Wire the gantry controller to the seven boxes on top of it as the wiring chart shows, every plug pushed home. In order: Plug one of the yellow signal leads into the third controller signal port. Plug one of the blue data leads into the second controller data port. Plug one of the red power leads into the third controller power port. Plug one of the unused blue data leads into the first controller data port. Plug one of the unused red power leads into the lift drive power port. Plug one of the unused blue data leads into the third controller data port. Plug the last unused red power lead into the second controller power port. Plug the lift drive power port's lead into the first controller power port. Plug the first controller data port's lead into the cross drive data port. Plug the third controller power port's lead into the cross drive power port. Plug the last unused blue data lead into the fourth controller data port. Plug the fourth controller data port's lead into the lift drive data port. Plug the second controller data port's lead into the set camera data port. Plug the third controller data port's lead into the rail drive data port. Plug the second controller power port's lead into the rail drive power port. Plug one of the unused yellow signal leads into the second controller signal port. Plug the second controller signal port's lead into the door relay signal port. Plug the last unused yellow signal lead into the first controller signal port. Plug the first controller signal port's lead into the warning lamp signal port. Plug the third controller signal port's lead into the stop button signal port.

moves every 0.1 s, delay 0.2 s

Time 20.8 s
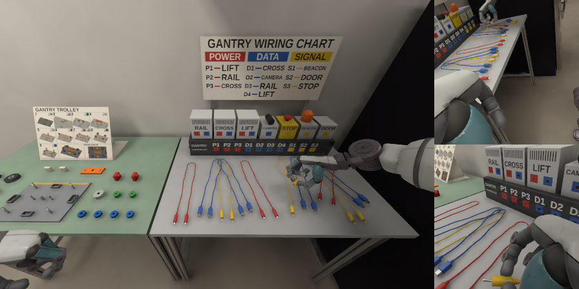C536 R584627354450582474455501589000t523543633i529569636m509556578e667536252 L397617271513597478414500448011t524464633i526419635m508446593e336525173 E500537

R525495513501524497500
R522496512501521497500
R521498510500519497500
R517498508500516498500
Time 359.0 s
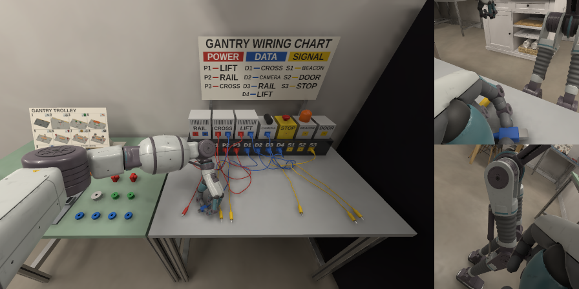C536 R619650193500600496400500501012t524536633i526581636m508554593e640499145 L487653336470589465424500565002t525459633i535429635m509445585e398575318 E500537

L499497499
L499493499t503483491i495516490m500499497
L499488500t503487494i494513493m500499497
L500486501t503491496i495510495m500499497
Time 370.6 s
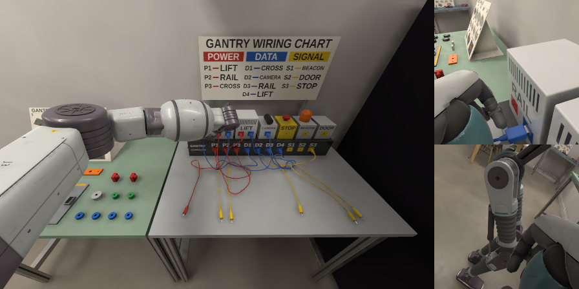C536 R619650193500600496400500501012t524536633i526581636m508554593e641499145 L482619416501588547600501496010t523463633i526420636m509445584e417552329 E500537

Lt501499500i500503499m500500506
Lt501496500i501506500m500500504
Li500505500
Lt500496500i500505500
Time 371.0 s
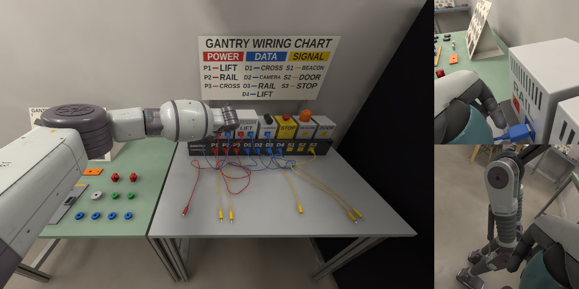C536 R619650193500600496400500501012t524536633i526581636m508554593e640499144 L482619416501589546600501496008t524463633i526422635m509446591e416552328 E500537

Li501505500
Lt500497500i501505500
Lt500497500i501505500
Lt500498498i500503498
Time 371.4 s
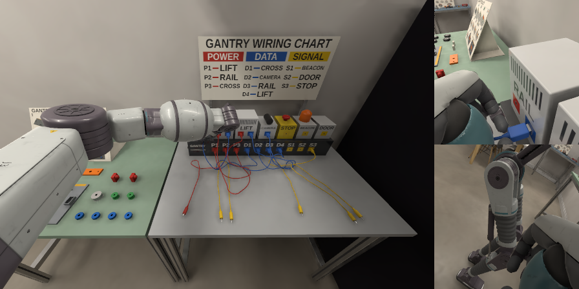C536 R619650193500600496400500501012t524536633i526581636m508554593e640499144 L482619416501589546600501496001t524458634i527429636m509446593e416552329 E500537

Lt501491495i501509494m500500497
Lt502484491i503515490m500501496
hold
Lt501488494i502511494m500500496
Lt501492496i501507496m500500496
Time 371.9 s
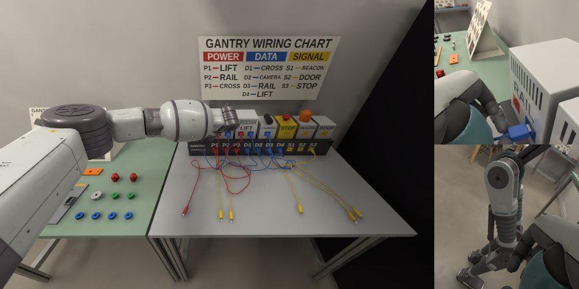C536 R619650193500600496400500501012t524536633i526581636m508554593e641499144 L482619416501589546600501496001t524459633i527429636m509446590e416552328 E500537

Lm500500496
Lm500500496
Lm500500496
hold
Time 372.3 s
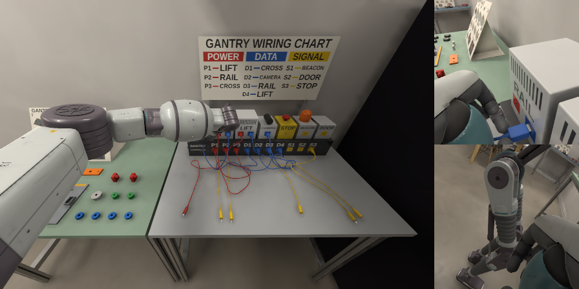C536 R619650193500600496400500501012t524536633i526581636m508554593e641499145 L482619416501589546600501496001t524459633i527429636m509446585e416552329 E500537

Lm500500496
hold
hold
L500501501m500498499
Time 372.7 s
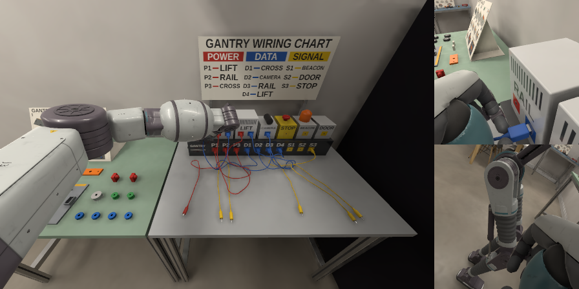C536 R619650193500600496400500501012t524536633i526581636m508554593e640499144 L482619416501589546600501496001t524459633i527429636m509446581e416552329 E500537

L500500503
L500500505t501491496i502508495
L500500507t502490495i502510494
L500501509t502488494i502512493
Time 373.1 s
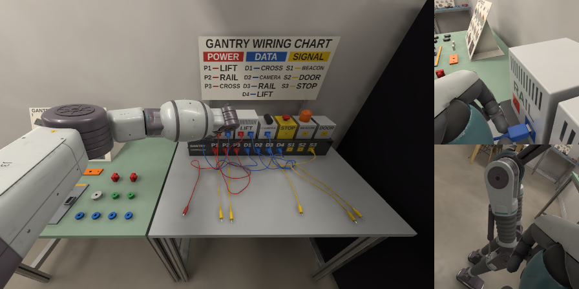C536 R619650193500600496400500501012t524536633i526581636m508554593e641499145 L482619416501589546600501496001t523458633i527429636m509444579e417552329 E500537

L500501510t503486493i503514492
L500501509t503484492i503515491
L500500509t504482491i503517490
L500501511
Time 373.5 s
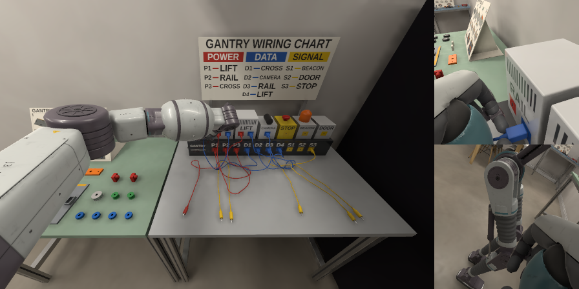C536 R619650194500600496400500501012t524536633i526581636m508554593e640499145 L482619418501589546600501496002t522459633i527429635m509444579e418552329 E500537

L499501512i503517490
L499502513500500500500
L500502513500500500500
L499503512
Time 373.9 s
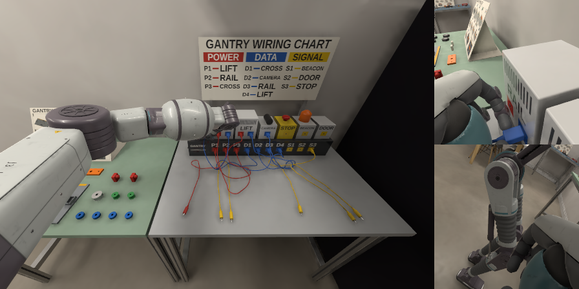C536 R619650194500600496400500501012t524536633i526581636m508554593e641499145 L482618420501588547600500496002t517459633i529429635m509444579e419552330 E500537

L499503511
hold
hold
L499503509t506490496i502509495
L499502507t500500501i500501500
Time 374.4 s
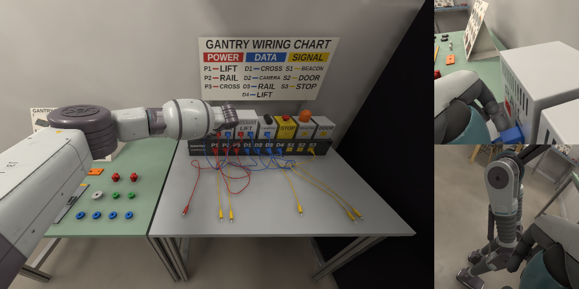C536 R619650194500600497400500501012t524536633i526581636m508554593e641499146 L482618421502588547600500496003t516460633i527429635m509444579e419553330 E500537

Lt500501500i500499500
hold
Lt503501500i500498500
Lt503501500
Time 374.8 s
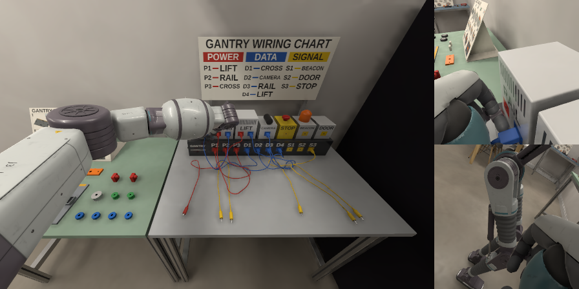C536 R619650193500600496400500501012t524536633i526581636m508554593e640499145 L482618421502588547600500496005t513461632i527428635m509444579e419552329 E500537

Lt502505500i499495500m500500501
Lt506506501i499492500m500501506
Lt507505500m500502509
Lt507500500i500497500m500502509
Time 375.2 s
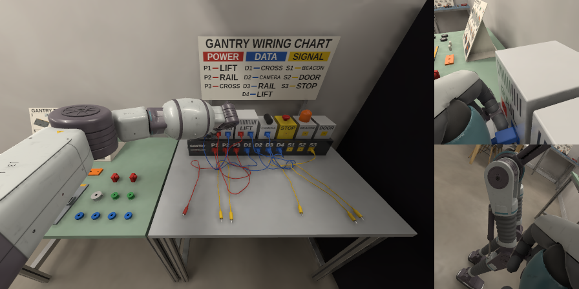C536 R619650193500600496400500501012t524536633i526581636m508554593e640499145 L482618422501588547600501496010t516465633i527424635m509444579e419552329 E500537

Lt504497500m500500507
L500497498t502496500i500501500m500499505
L500493495
L499488487m500500502
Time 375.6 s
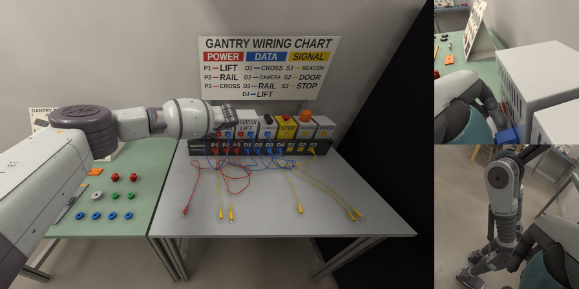C536 R619650193500600496400500501012t524536633i526581636m508554593e640499144 L482618421501588547600501496012t524465633i526420635m509446591e419552329 E500537

L499486478i500499500e487491497
L500486469500501499500e481491495
L499488463500505499500e475492493
L496493459500515497500t500501500e456494485
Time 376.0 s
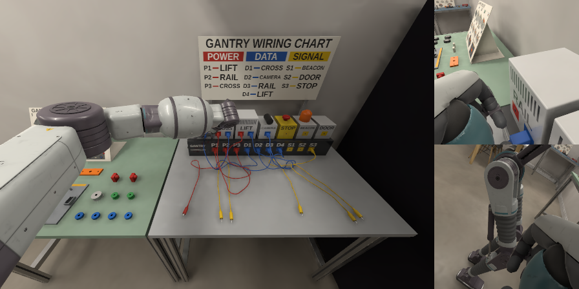C536 R619650193500600496400500501012t524536633i526581636m508554593e640499144 L482613413502588547600500496011t524464633i526419635m509446593e413549328 E500537

L492498459500524494500e439495476
L490504463499530492500e433498469
L491508468498532492500e436501466
L493508473497533492500e440502463
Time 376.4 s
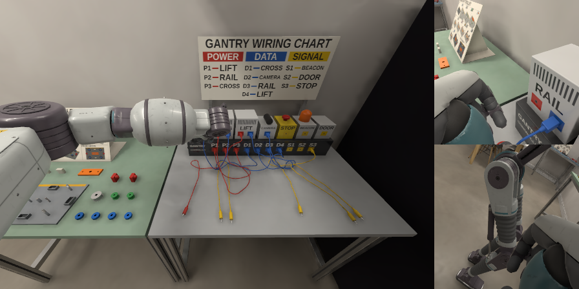C536 R619650193500600496400500501012t524536633i526581636m508554593e640499144 L481611398518587545596495472012t524464633i526419635m509446593e398548322 E500537

L494509477497533493500e445502462
L494507480498533494500e451501462
L493507482498533495500e458501464
L494506484498533496500e464499467
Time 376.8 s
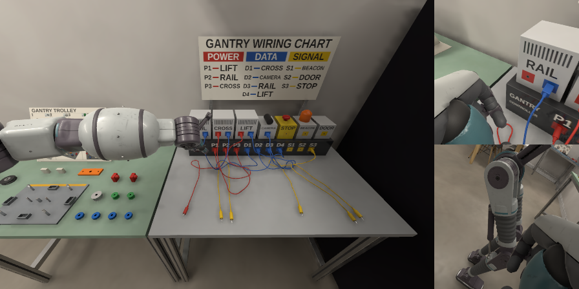C536 R619650193500600496400500501012t524536633i526581636m508554593e640499144 L479615387543586528572486432012t524465633i526419635m509446593e375548308 E500537

L495506485498534496500e471498471
L495506486498534496500e477496476
L495505488499533497500e482495481
L496504490500531497500e490490489
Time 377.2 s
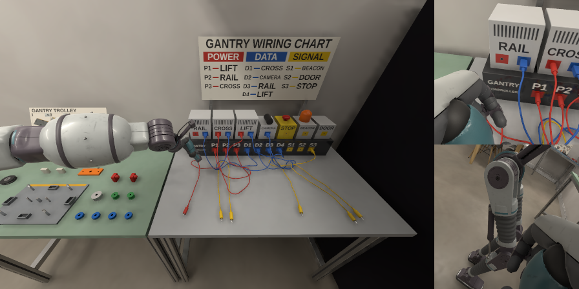C536 R619650193500600496400500501012t524536633i526581636m508554593e641499145 L478618379554584501532481407012t524465633i526419635m509446593e361548295 E500537

L496503492500529497500e496489495
L496503493500528498500
L497504493500527498500
L498506491500528498500e502520502
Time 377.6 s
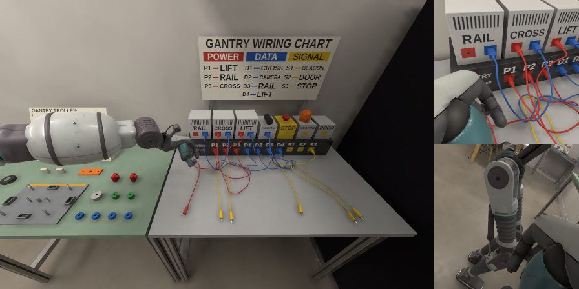C536 R619650193500600496400500501012t524536633i526581636m508554593e641499145 L476620373550583475484480403012t524465633i526419635m509446593e356544290 E500537

L498506490501529497500
L497508488501531497500
L498509487501532496500
L499511485501533496500
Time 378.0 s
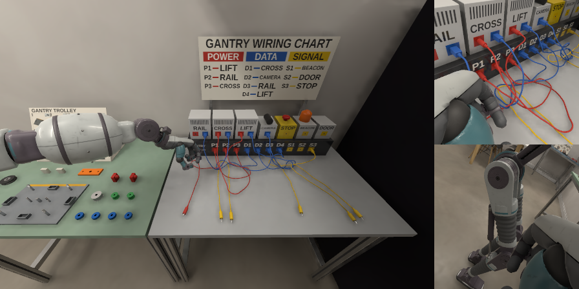C536 R619650193500600496400500501012t524536633i526581636m508554593e641499145 L474622367538582457446482418012t524465633i526419635m509446593e358553292 E500537

L499512483501533495500e516521514
L499514483501533495500e519518516
L500515482500533494500e522520517
L501517482500533493500e524521517
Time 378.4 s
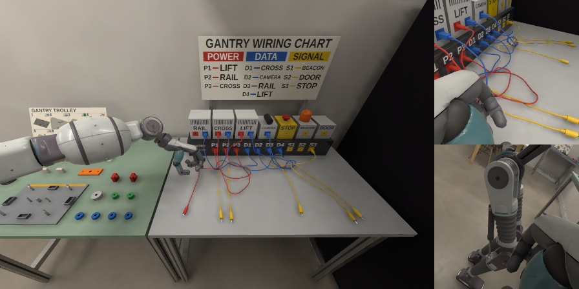C536 R619649193500600496400500501012t524536633i526581636m508554593e640499144 L473627360520582446414489451012t524465633i526419635m509446593e364561296 E500537

L500519482499533493500e527520519
L499520482499532494500e528517519
L498524481498530496500
L498526481498527498500
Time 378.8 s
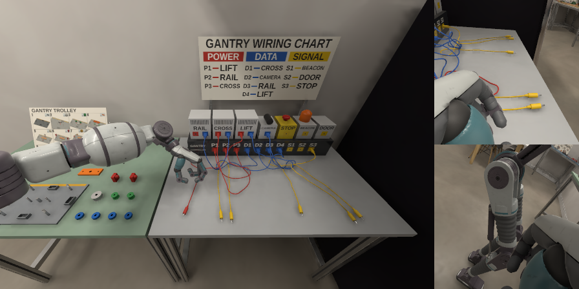C536 R619650193500600496400500501012t524536633i526581636m508554593e641499144 L472634352502581441400498495012t524465633i526419635m509446593e373570303 E500537

L499521486499519500500
L500513493500511501500
L500506497
L500503498
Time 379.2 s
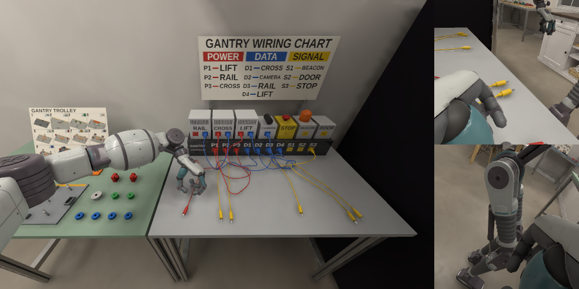C536 R619650193500600496400500501012t524536633i526581636m508554593e640499144 L471642346487580442402501522012t524465633i526419635m509446593e380574307 E500537

hold
hold
L499501495500501500500
L497502489
L493503481500502500500e488498492
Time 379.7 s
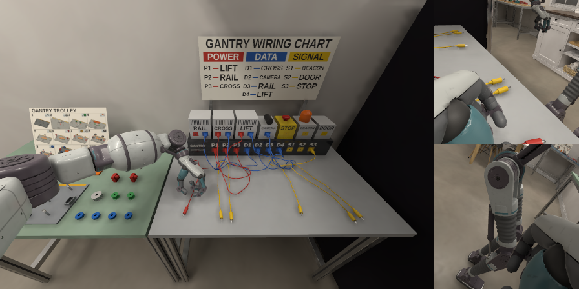C536 R619650193500600496400500501012t524536633i526581636m508554593e641499145 L471643346485580442403500524012t524465633i526419635m509446593e381575308 E500537

L491505476e484498489
L491510477500502500500e486502489
L493517481e491507491
L497518489e497508495
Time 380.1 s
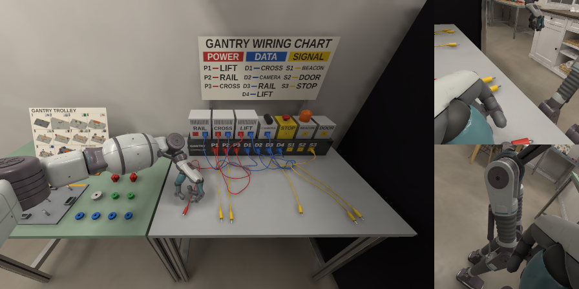C536 R619650193500600496400500501012t524536633i526581636m508554593e641499145 L468645337484580443404500527012t524465633i526419635m509446593e375575304 E500537

L500517496e501507498
L500512500
L500507501
hold
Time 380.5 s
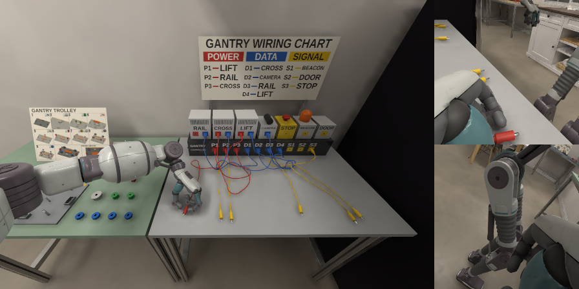C536 R619650193500600496400500501012t524536633i526581636m508554593e641499144 L467651333483580442404500528012t524465633i526419635m509446593e375577302 E500537

hold
Lt499500501
Li499500500
Lt499498501i500501500
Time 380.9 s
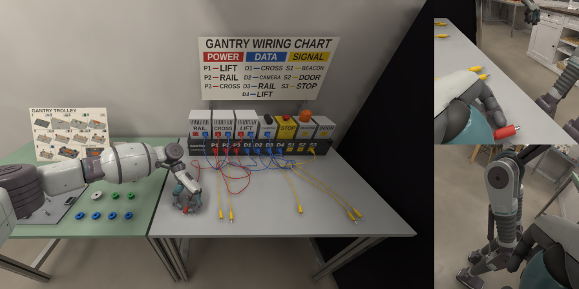C536 R619650193500600496400500501012t524536633i526581636m508554593e641499145 L467653334483580443404500528012t525465633i526419635m509446593e375578302 E500537

Lt499496500i500505500
hold
Li501505500
L500501500i501504500
